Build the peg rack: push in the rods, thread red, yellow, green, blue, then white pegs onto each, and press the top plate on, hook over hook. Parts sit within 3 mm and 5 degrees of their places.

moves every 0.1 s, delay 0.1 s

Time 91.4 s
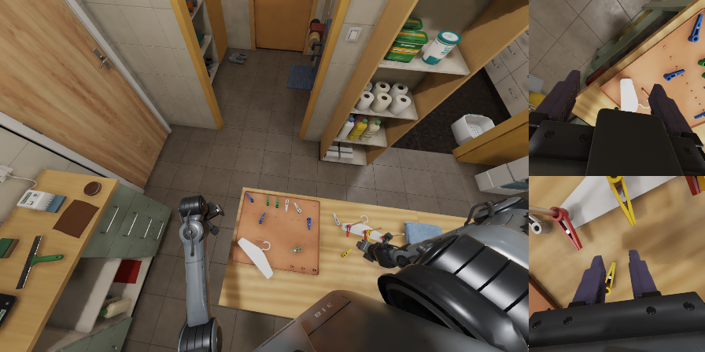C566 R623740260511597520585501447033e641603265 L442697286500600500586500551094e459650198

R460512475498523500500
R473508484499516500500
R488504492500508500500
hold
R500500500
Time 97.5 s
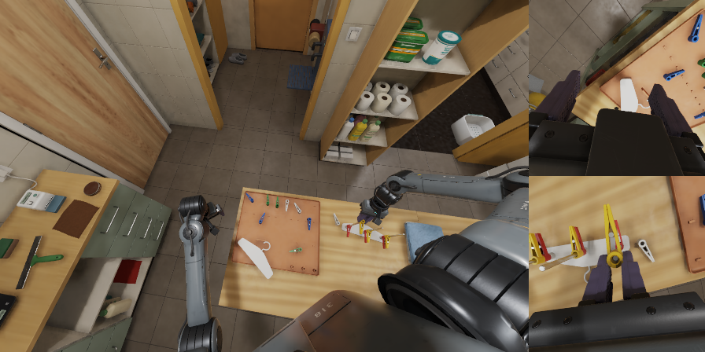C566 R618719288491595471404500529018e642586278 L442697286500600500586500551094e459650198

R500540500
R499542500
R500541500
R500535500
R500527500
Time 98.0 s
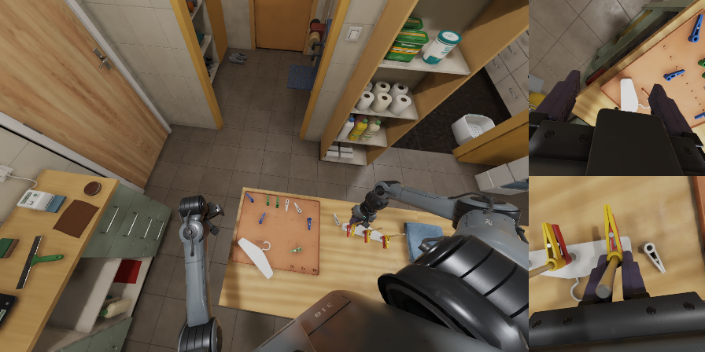C566 R618741288491595470404500529018e635610270 L442697286500600500586500551094e459650198

R501515500
hold
hold
R500500500
R500500500500500500515
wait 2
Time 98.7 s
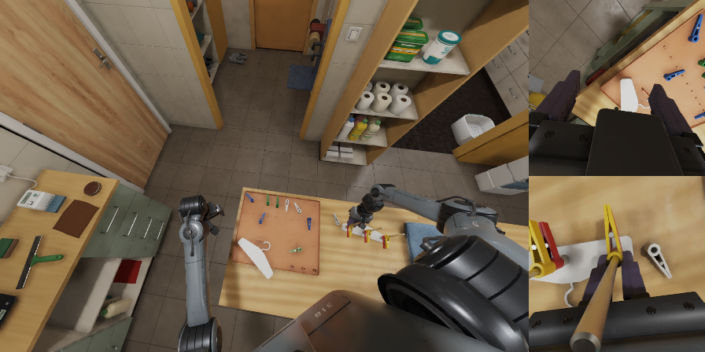C566 R618746288492595471404500529018e631617270 L442697286500600500586500551094e459650198

hold
hold
hold
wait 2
R502488507
R502477514500498501500
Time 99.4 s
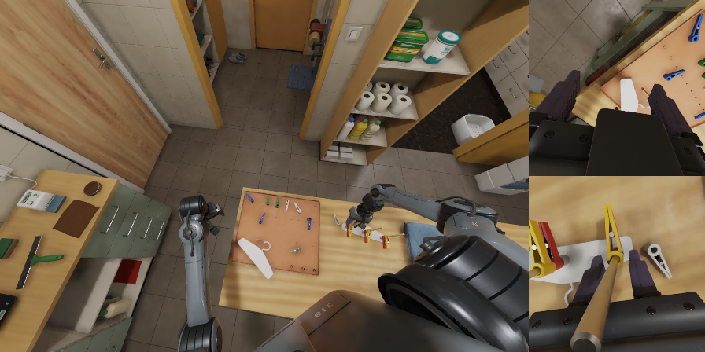C566 R618746288492595471404500529033e631617270 L442697286500600500586500551094e459650198

R495477524503489503500
R482485526505479506500
R469495519507471507500
R462501511508465507500
R459504506508463507500
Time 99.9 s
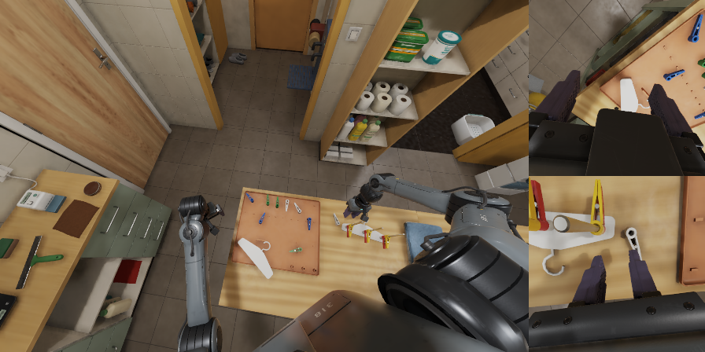C566 R611738299492597475400492499033e633611275 L442697286500600500586500551094e459650198

R459503506508462507500
R458503506508462506500
R458504506508463505500
R458504505508462504500
R459503506508462503500e485509510
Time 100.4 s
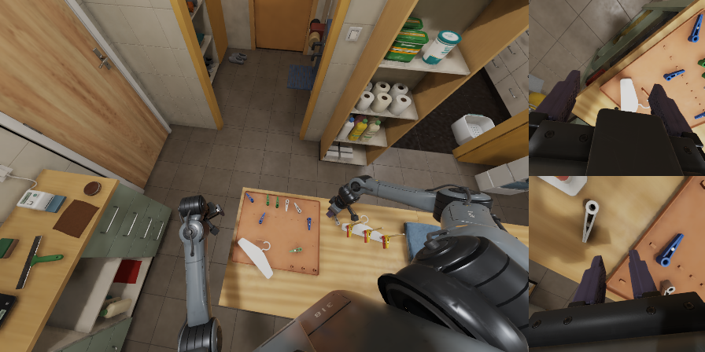C566 R588740302495599486428487432033e628615278 L442697286500600500586500551094e459650198

R459503506507462502500
R458503507507462502500
R458503505507462501500
R459503505507462500500
R459503506506461499500
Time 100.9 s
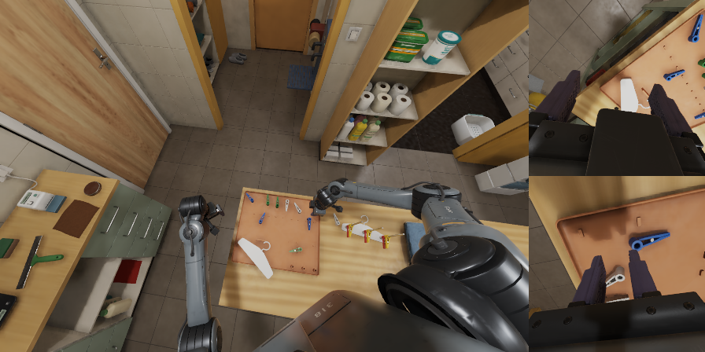C566 R565742305497600497493497400033e618621283 L442697286500600500586500551094e459650198

R459503506506461498500
R458503506506462497500
R459503506506462496500
R459503506506462495500
R459503506506462495500
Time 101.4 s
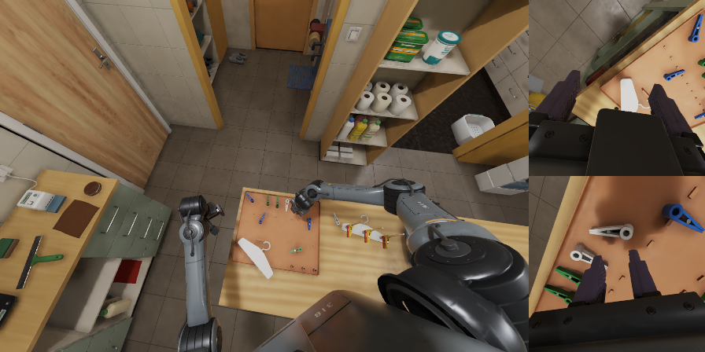C566 R542743309500600507562506422033e602628290 L442697286500600500586500551094e459650198

R459503506505462494500
R461502506505464494500
R469501504504472495500
R479501502503481496500
R490501501502490497500
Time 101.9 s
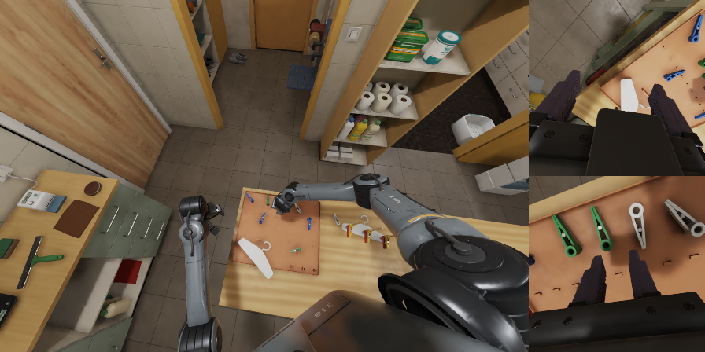C566 R522745312502598517597503474033e583630296 L442697286500600500586500551094e459650198

Re494498503
hold
hold
R501510502499497500500
R502520504499495501500
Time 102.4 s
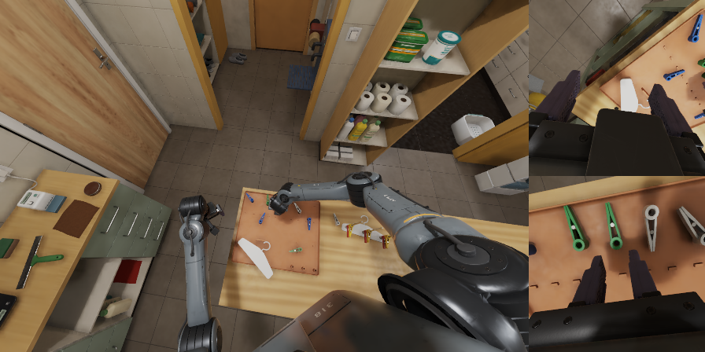C566 R518745312503598520599500487033e579630297 L442697286500600500586500551094e459650198

R501522505500497501500
R501520504
R500516503
R500512502
R501506501
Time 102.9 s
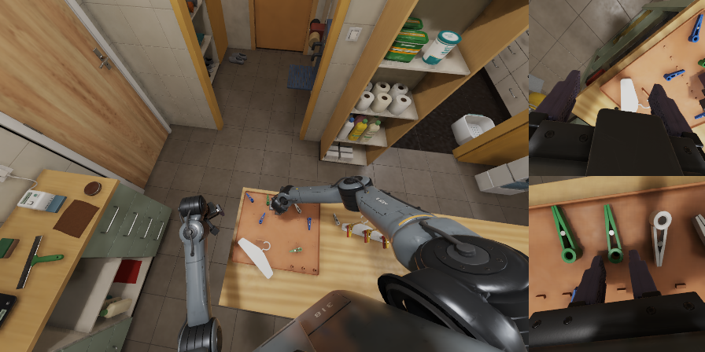C566 R519756314501598519600500492033e573633294 L442697286500600500586500551094e459650198

hold
R500500501
hold
hold
R500500500500500500476
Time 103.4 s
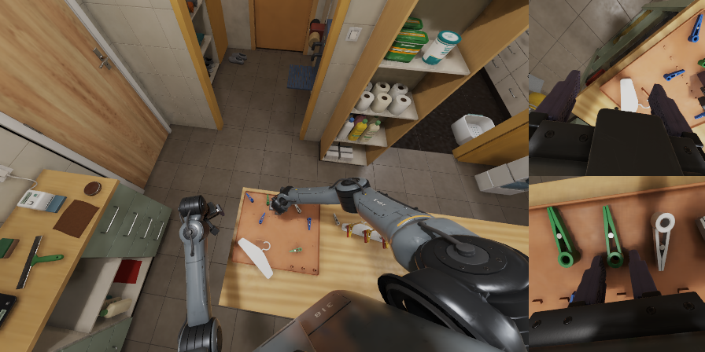C566 R519757315501598519600500492033e572633294 L442697286500600500586500551094e459650198

hold
hold
hold
hold
hold
hold
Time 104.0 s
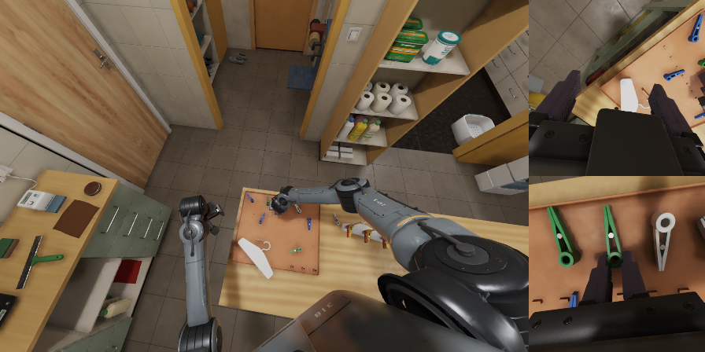C566 R519757315501598519600500492018e572633294 L442697286500600500586500551094e459650198

hold
R503486499500502500500
R509473498499506501500
R528468494497517504500
R545467488495530506500
R554466486495536506500
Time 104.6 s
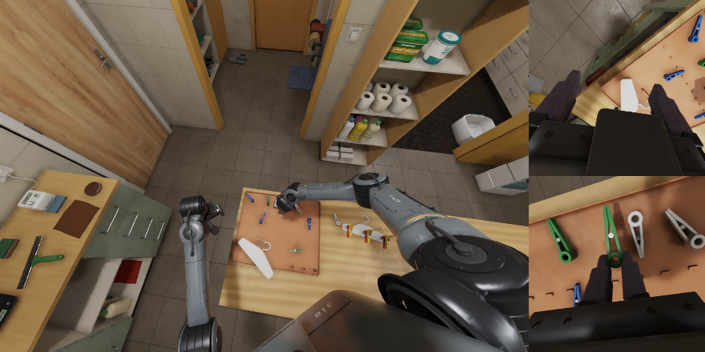C566 R524748313501598517598503479018e584630296 L442697286500600500586500551094e459650197

R554465487495537506500
R554465486494537506500
R555465485493538505500
R555465486493538503500e547458494
R554466486493538503500e542452495
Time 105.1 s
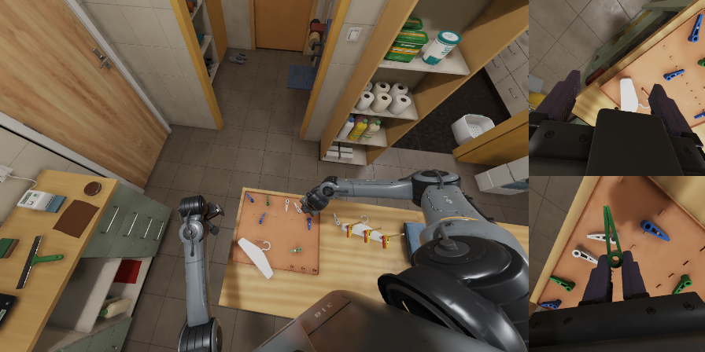C566 R554728305498600508560507421018e617615291 L442697286500600500586500551094e459650198

R554466486493538502500
R555466485493537501500
R554471485493538501500
R554478485493538500500
R555488485492538499500
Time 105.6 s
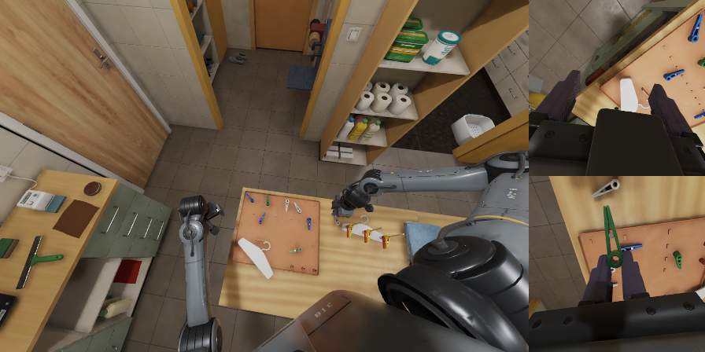C566 R587709297496600496485495401018e637585288 L442697286500600500586500551094e459650198

R555497486492538499500
R555502486493538498500
R555503486493538496500
R555504486492538495500
R555504486492538495500
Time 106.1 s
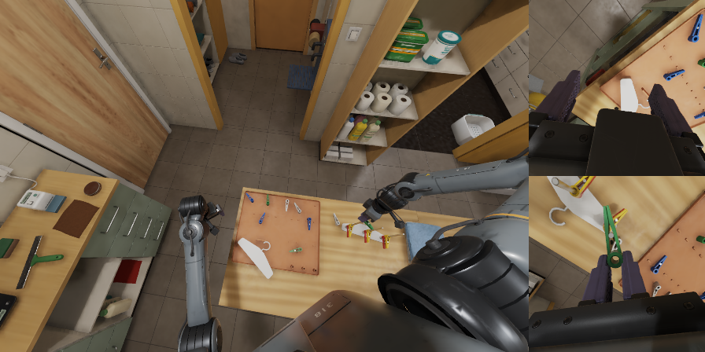C566 R617708289494599485422486439018e640568286 L442697286500600500586500551094e459650198

R555504485492537494500
R555504485492537493500
R553504485491537492500
R551504486492535492500
R541503490494527493500
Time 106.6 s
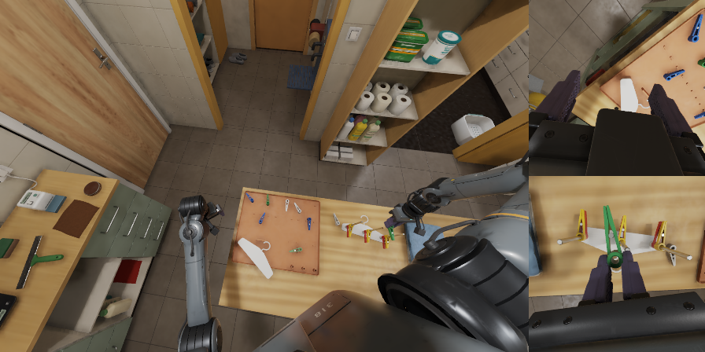C566 R647710280491596474400493507018e641568285 L442697286500600500586500551094e459650198

R528501493495518495500
R513501496497510497500
hold
R501500500
hold
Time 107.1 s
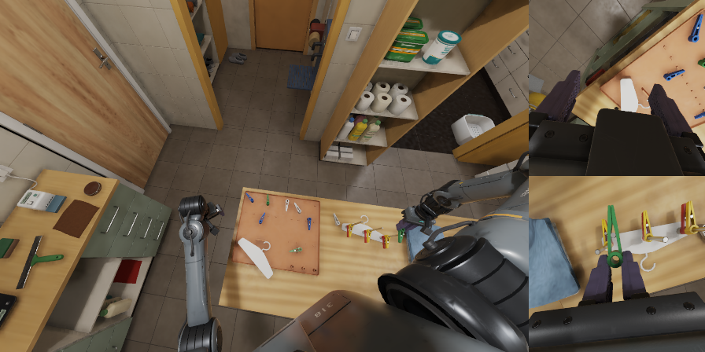C566 R657711277491595470405501531018e641571284 L442697286500600500586500551094e459650198

hold
hold
R509501492500494501500
R518503485500490501500
R513504488500493500500
R504505496
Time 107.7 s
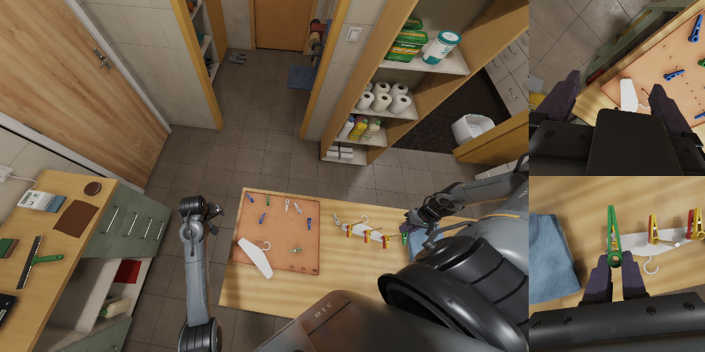C566 R662711274492595470403500523018e641572284 L442697286500600500586500551094e459650198

R500510500
R500514500
R499510500
hold
hold
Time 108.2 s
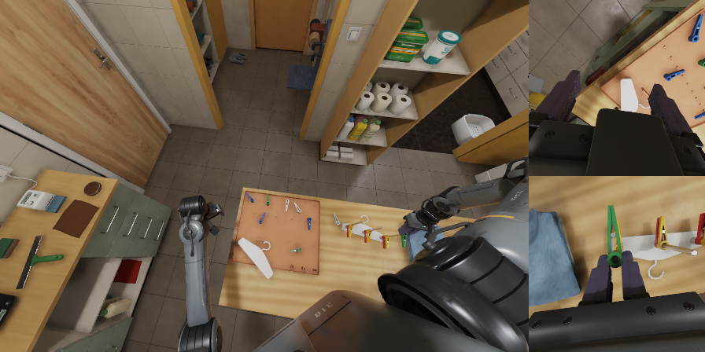C566 R662716273493595470402500521018e641577283 L442697286500600500586500551094e459650198

hold
R500514500
R500528500
R499538499
R500542500500500500500
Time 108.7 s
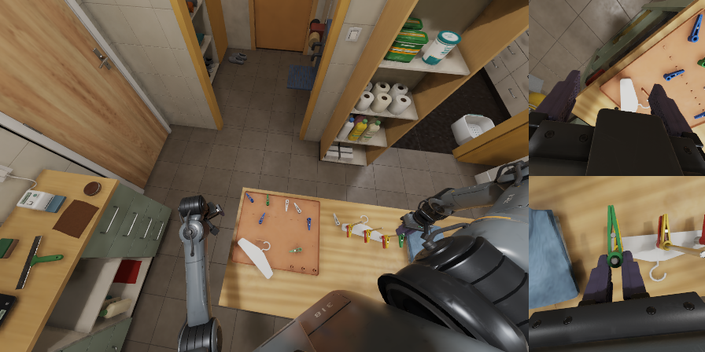C566 R663720273493595469402500521018e641584282 L442697286500600500586500551094e459650198

R500539500
R500530500
R500516501
hold
hold
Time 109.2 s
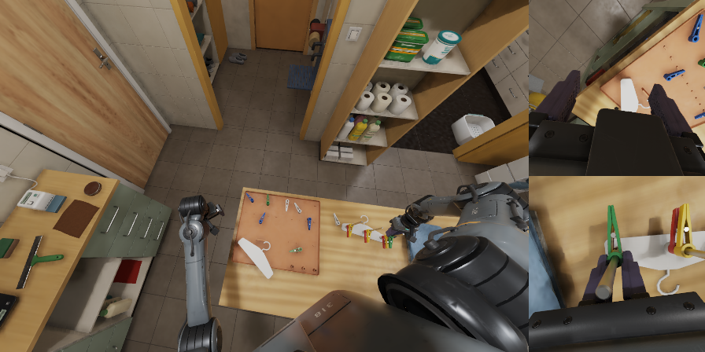C566 R662740273493595469402499521018e635604277 L442697286500600500586500551094e459650198

hold
R500500500
R500500500500500500515
hold
hold
hold
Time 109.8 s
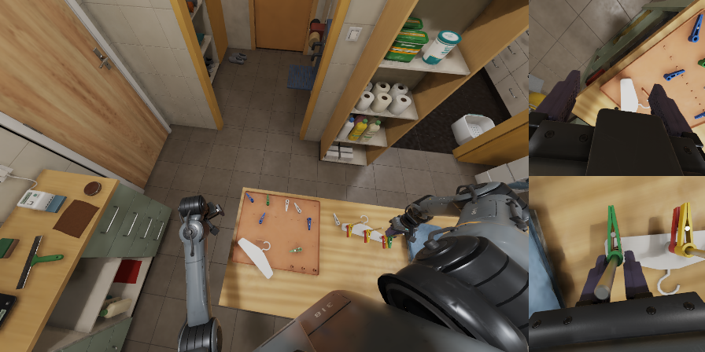C566 R662740273493595469402500521029e635604277 L442697286500600500586500551094e459650198

hold
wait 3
R502489506
R501478514500498500500
R492478527502492502500
R476486534504484505500
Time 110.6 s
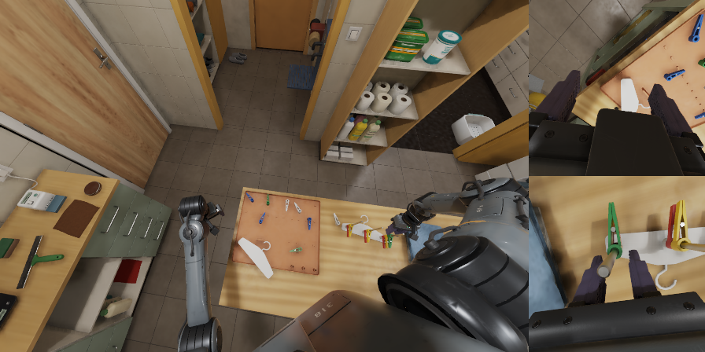C566 R663737275493595469402500521033e637599279 L442697286500600500586500551094e459650198

R459495531505475507500
R448502524507468508500
R442506521507465509500
R440506520507465508500e492500512
R440506521508465507500e491503511
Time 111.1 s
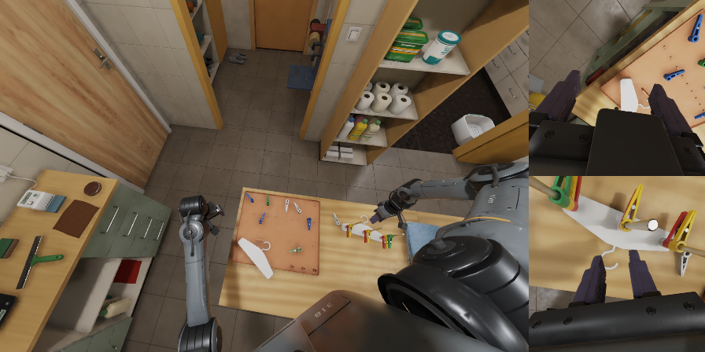C566 R640733292494597477405487470033e636592285 L442697286500600500586500551094e459650198

R441506521508464506500
R442506519507464505500
R441506521507464505500
R441506520507464504500
R441506519507464503500
